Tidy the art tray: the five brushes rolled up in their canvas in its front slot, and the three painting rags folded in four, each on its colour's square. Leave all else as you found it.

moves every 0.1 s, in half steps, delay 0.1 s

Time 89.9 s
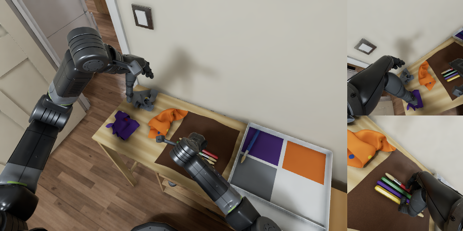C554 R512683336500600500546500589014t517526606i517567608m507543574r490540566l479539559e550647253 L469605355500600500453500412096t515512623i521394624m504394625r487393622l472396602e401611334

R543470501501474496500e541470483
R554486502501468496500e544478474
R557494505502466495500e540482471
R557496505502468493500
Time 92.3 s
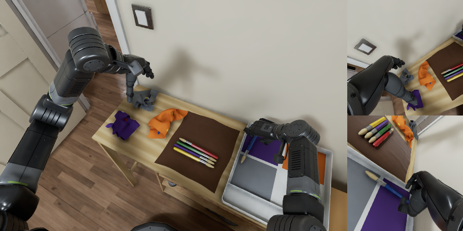C554 R580679346514597520421499561014t517526606i517567608m507543574r490540566l479539559e563625253 L469605355499600500453500412096t515512623i521394624m504394625r487393622l472396602e401611334

R504526499499496498500
R498522494
R500510494
hold
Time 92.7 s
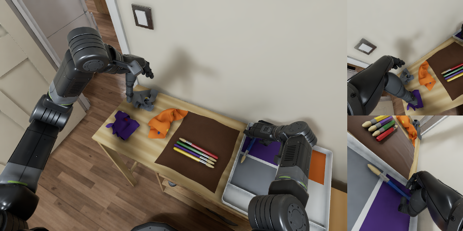C554 R581685347514597520419500559014t517526606i517567608m507543574r490540566l479539559e554621263 L469605355499600500453500412096t515512623i521394624m504394625r487393622l472396602e401611334

hold
hold
hold
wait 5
R497500497e504506492
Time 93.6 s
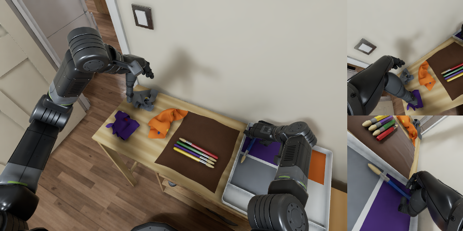C554 R581685347515597520419500559014t517526606i517567608m507543574r490540566l479539559e553621264 L469605355499600500453500412096t515512623i521394624m504394625r487393622l472396602e401611334

R495504498502498499500e507512489
R494508496e504514488
R497506497502500499500e501510491
R497508497501500497500e500508494
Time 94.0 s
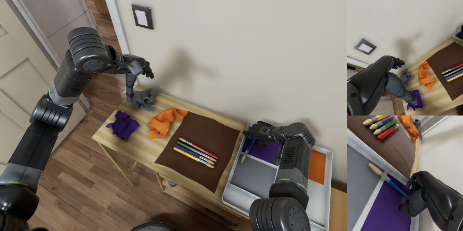C554 R580686347515597521419500558014t517526606i517567608m507543574r490540566l479539559e555623262 L469605355499600500453500412096t515512623i521394624m504394625r487393622l472396602e401611334

R495508498e503510490
R494506496502500499500e505510492
R496508495502500499500
R497508497
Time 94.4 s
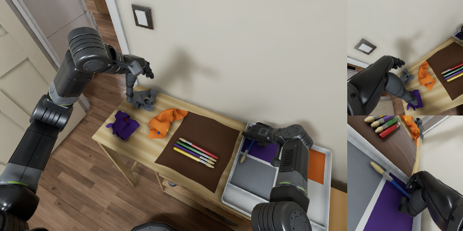C554 R580688347516596522419500558013t517526606i517567608m507543574r490540566l479539559e556625261 L469605355499600500453500412096t515512623i521394624m504394625r487393622l472396602e401611334

R497512497
R497508497
R495508498
R499496496500500500500i500501500
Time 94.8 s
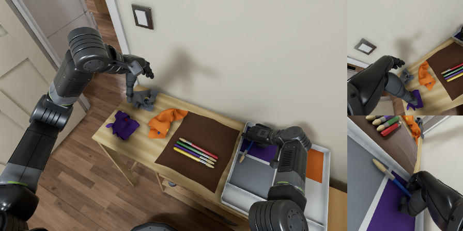C554 R580690347516596523419499558013t517526606i517567607m507543574r490540566l479539559e555626261 L469605355499600500453500412096t515512623i521394624m504394625r487393622l472396602e401611334

hold
hold
hold
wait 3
R499498496499502498500
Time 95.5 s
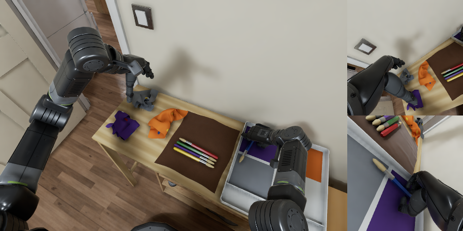C554 R580690347516596523419499558014t517526606i517568608m507543574r490540566l479539559e554625262 L469605355499600500453500412096t515512623i521394624m504394625r487393622l472396602e401611334

R500500494501504497500
R501500491502504499500
R503498490502504499500
R502496495502504499500
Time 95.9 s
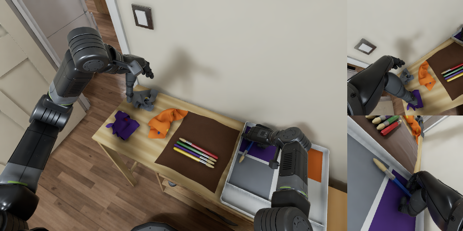C554 R580690347517596523420500560014t517526606i517568608m507543574r490540566l479539559e558628257 L469605355499600500453500412096t515512623i521394624m504394625r487393622l472396602e401611334

R502498495502504499500
hold
R499498496500502500500
hold
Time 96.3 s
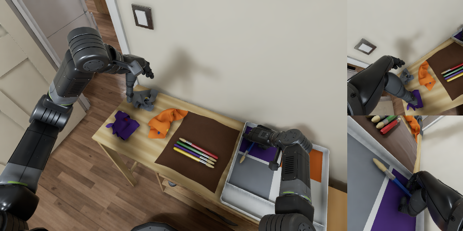C554 R581690346518596523422500562014t517526606i517568608m507543574r490540566l479539559e560630255 L469605355499600500453500412096t515512623i521394624m504394625r487393622l472396602e401611334

R499498496
hold
hold
R499498498
R499500498
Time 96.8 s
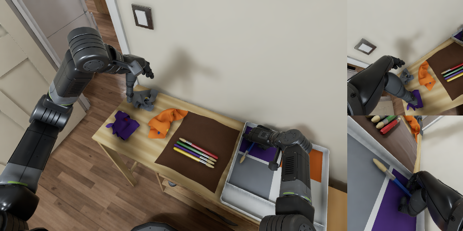C554 R581690346518596523422500562014t517526606i517568608m507543574r490540566l479539559e560630254 L469605355499600500453500412096t515512623i521394624m504394625r487393622l472396602e401611334

R497500499
hold
hold
Rt500501501i500499501
Rt500505501i500496501
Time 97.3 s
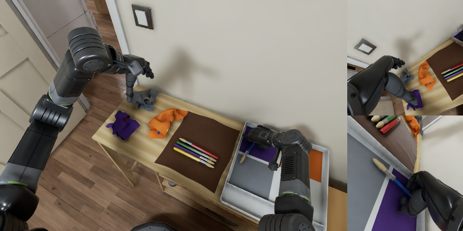C554 R581691346518596523422500563014t517526606i517567607m507543574r490540566l479539559e560630255 L469605355499600500453500412096t515512623i521394624m504394625r487393622l472396602e401611334

Rt500505500
Ri500495500
Ri500495500
Rt500501500i500495500
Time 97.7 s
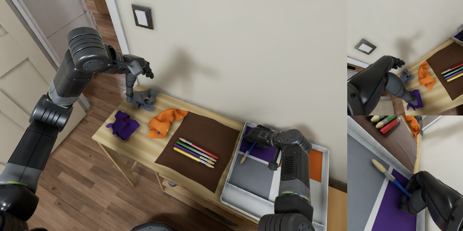C554 R581690346518596523422500562007t517531606i518563608m507543574r490540566l479539559e560630255 L469605355499600500453500412096t515512623i521394624m504394625r487393622l472396602e401611334

Rt500502500i500495500
Ri500500501
Rt500500499i500499499m500500499
Rt501502498i501498498m500500497r500500497l500500497
Rl501500497
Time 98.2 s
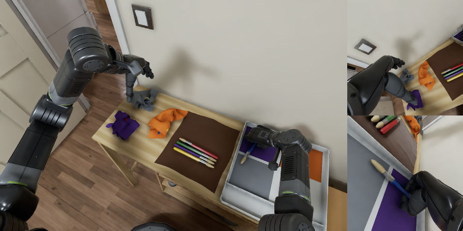C554 R581690346518596523422500562004t517532607i518560608m507543574r490540566l479539559e560630255 L469605355499600500453500412096t515512623i521394624m504394625r487393622l472396602e401611334

R499500498t501503499i501496499m500500497r500500497
Rm500500497r500500497l501501498
Rt500502499m500500497l500500498
Rm500500497r500500497l500500498
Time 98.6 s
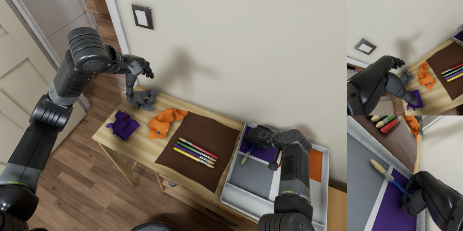C554 R581691346518596523422500562003t518533606i519559607m507543570r490540562l479539556e560630255 L469605355499600500453500412096t515512623i521394624m504394625r487393622l472396602e401611334

Ri500497499m500500497r500501497l500500498
hold
Rm500501498l500501498
hold
R499498498m500501498r500501499l500501499
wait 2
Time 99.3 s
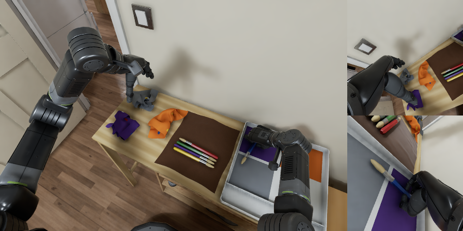C554 R581691346518596523422500562003t518533606i518559607m507544565r490541558l478541552e560630255 L469605355499600500453500412096t515512623i521394624m504394625r487393622l472396602e401611334

R499492496r500501500
R498484494
R499480492t499500500m500500501
R500480494i500498499m500500502r500500501l501500501
